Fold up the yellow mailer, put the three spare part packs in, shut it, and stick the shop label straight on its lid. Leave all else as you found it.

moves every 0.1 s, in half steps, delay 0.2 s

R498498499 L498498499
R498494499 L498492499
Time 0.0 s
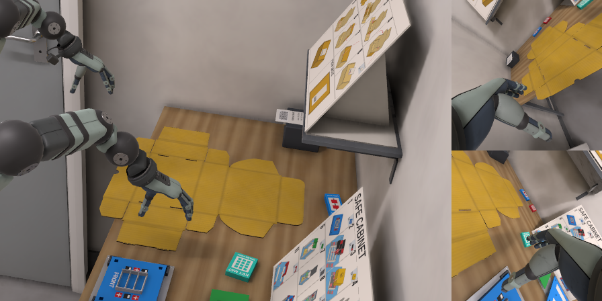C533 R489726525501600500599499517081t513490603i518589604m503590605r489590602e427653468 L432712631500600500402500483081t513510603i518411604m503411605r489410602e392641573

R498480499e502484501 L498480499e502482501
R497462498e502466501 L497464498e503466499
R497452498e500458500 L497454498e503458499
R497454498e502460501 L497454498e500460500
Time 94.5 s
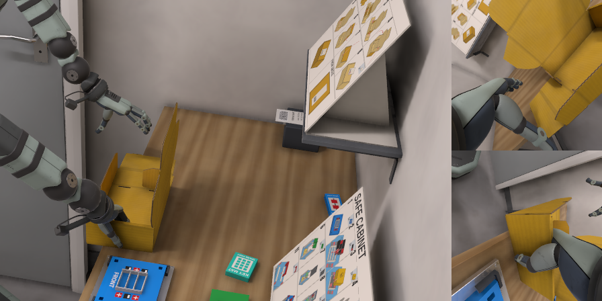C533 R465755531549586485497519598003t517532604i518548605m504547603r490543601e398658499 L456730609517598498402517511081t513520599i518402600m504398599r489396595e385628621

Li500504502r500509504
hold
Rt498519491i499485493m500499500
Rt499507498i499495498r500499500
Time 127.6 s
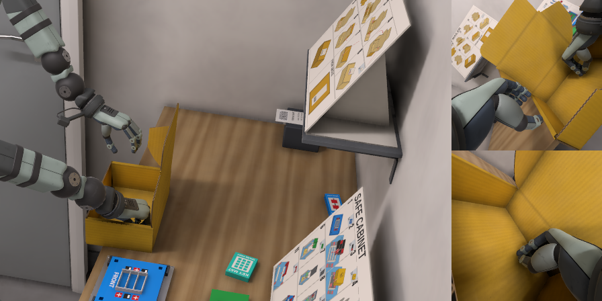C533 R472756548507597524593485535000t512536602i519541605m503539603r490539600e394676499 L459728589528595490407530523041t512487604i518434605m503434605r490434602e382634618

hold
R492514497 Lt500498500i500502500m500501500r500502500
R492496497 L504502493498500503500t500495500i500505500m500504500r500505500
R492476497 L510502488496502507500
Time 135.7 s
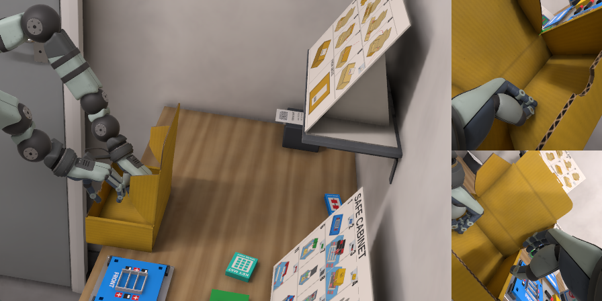C533 R455728536534594501594466498041t512513604i518567606m503566606r489566602e377644502 L471756571506597476409515538000t511466601i519462604m503461603r490461601e405661615

R494498494 Lt500499500
hold
hold
R502498479501500503500t500497500i500503500m500503500r500503500 L508518498
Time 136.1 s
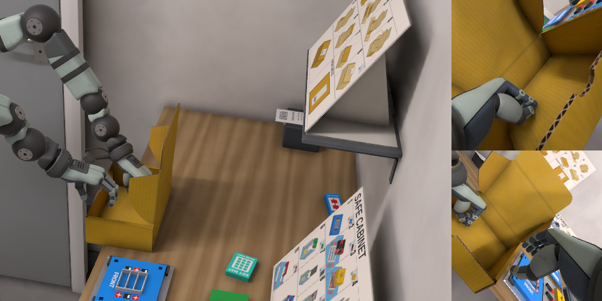C533 R453727534528596503596472500040t512513604i518565606m503566606r489566602e375643498 L471756571506597476409515538000t511466601i519461604m503461603r490461601e405661615

R502494456499500504500t500493500i500507500m500506500r500507500 L523518494
R502492446498500506500t500490500i500510500m500510500r500510500 L534516491
R503492447498500506500t500488500i500511500m500511500r500511500 L536516493t499499499
R503492447498500506500t500490500i500509500m500509500r500509500 L536514493
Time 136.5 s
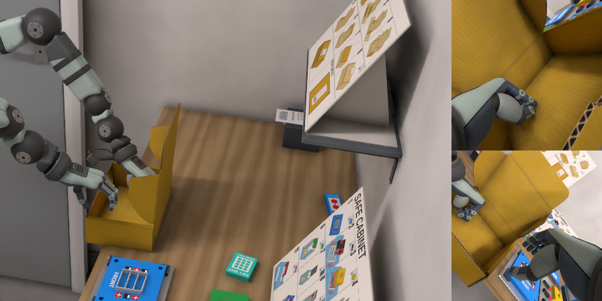C533 R453726526526597502597474500051t512508605i518571606m503571606r489572602e372643492 L475757570505597476409514538000t512466601i519461604m503464602r491463599e406664614

R502492449498498506500t500494500e483506460 L536514493t499499499
R501492448498498506500e484506463 L534514491
R501492448498500506500e484504470 L534512491t500499500
R502490449498500506500e486504474 L536512493m498493505
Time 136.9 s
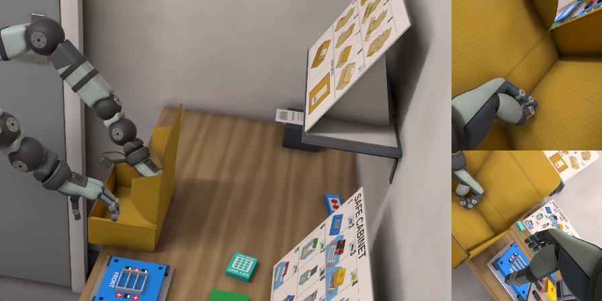C533 R453724514521598501598479501069t512498605i518580606m503580606r489581602e368643484 L483756568505597476409514538000t512467601i519461604m503464602r491464599e408670612

R502492453498500506500e487504477 L533512493t500500499
R501496469 L519512496t500500499m498493504
hold
hold
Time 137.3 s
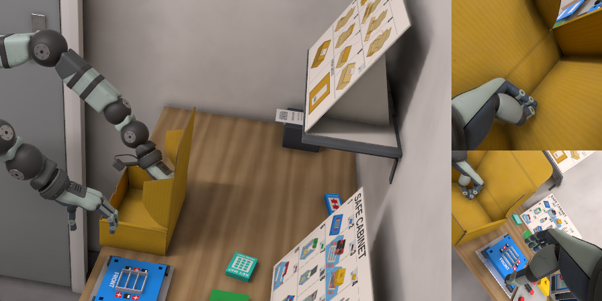C533 R453723505517598501598483501070t512498605i518580606m503580606r489581602e365644479 L490756566505597476409514538000t512467600i519462604m503463602r491463600e410676611

hold
Lm498494504r499496502
L496512502500498500500t500498500
L491508492499490490500t500504500i501493502m497489504r499492503
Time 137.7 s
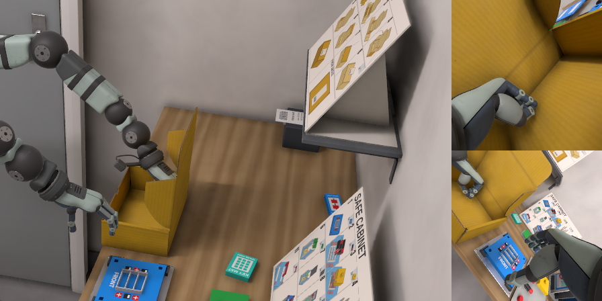C533 R453723505517598501598483501070t512498605i518580606m503580606r489581602e365643479 L490756566505597476409515538000t512467600i519462604m503462603r490462600e410676611

L484500480500482478500t500514501i501483503m498479505r499484503
L479494470501480472500t500521501i502476503m498473504r498474502
L481488471503480471500t500520502i501477501m499478503r500482500
L483484475503480471500i500484500m500485500r500491499
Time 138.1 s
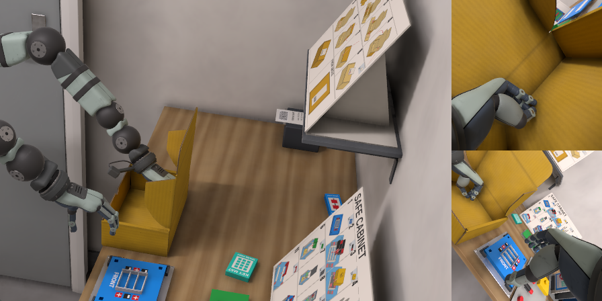C533 R454723505517598500598483501070t512498605i518580606m503580606r489581602e365643479 L488755561524595479408529527023t511480601i520447608m501442607r489443603e407671606

L483482475503480471500t501508502i499490498m502492498r501494499
L486482474501480469500t501502501i498495498m502497498
R499498502 L488484475501480472500t501499501m502501499
L495492485501488484500i499500499
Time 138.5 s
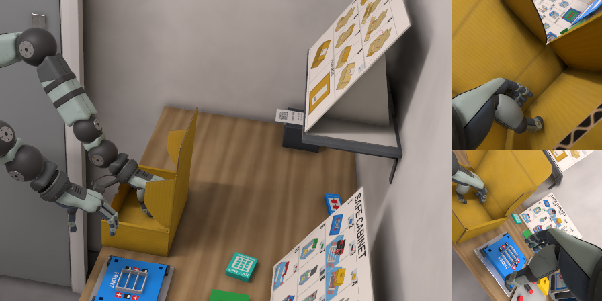C533 R453723505517598501598483501070t512498605i518580606m503580606r489581602e365643479 L486752556547587485414549513045t512490603i519434606m502432606r489435602e404669596

L506496494t500498501
L512498500
L509500501501500498500m500501500
L503500499t500499501i499500500m501501500
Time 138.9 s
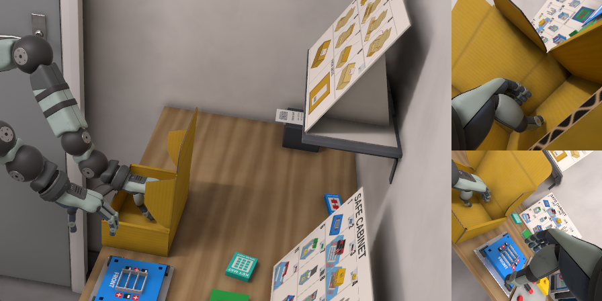C533 R454723505517598501598483501070t512498605i518580606m503580606r489581602e365643479 L487751554552585487416553511042t512488604i518434606m503433606r489434602e404672593

L500498500500500500500t500499500m501501499
hold
hold
hold
hold
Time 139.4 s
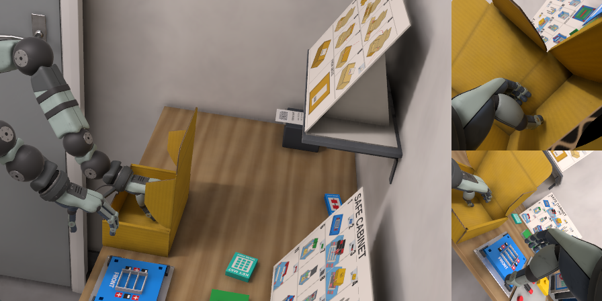C533 R454723505517598501598483501070t512498605i518580606m503580606r489581602e365643479 L488751554552585488416553511040t512487604i517434606m504435605r489434602e404672593

L498498503
hold
L498498503
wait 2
L514498497500498500500
L530498494
L537498491500498500500m500499501
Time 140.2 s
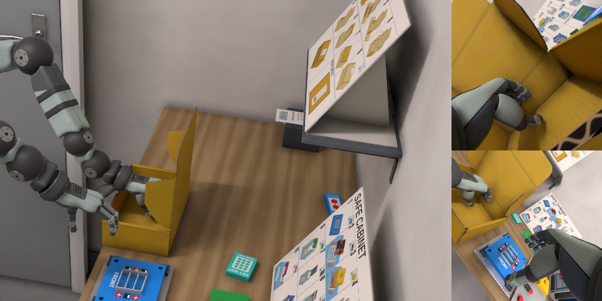C533 R453723505517598501598483501070t512498605i518580606m503580606r489581602e365643479 L489751554552585488416553510040t512487604i517434606m504435605r489434602e404673593

L529496495501498503500
L491474518504498512500
L449450541507500522500
L434434553509500527500
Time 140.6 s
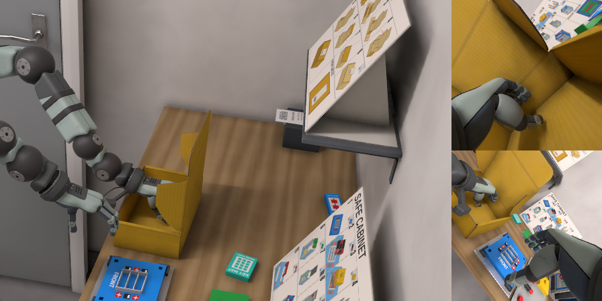C533 R454723505517599501598483501070t512498605i518580606m503580606r489581602e365643479 L494749554548587490413549510040t512487604i517434606m504434606r489434602e404674593

L436432554507502529500
L444430556508502532500
L452436555509500530500
L470460535505500518500
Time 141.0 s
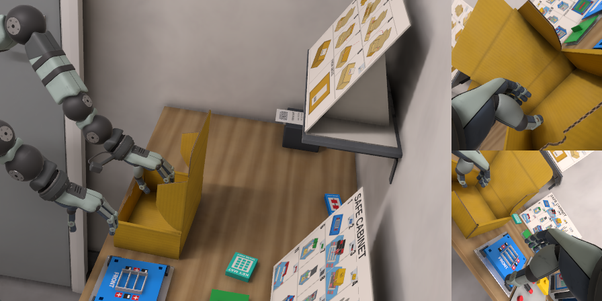C533 R453723505517598501598483501070t512498605i518580606m503580606r489581602e365643479 L479733567526596496404527513041t512487604i517434606m504434606r489434602e397652603

L487484513
L497498501501500503500
hold
hold
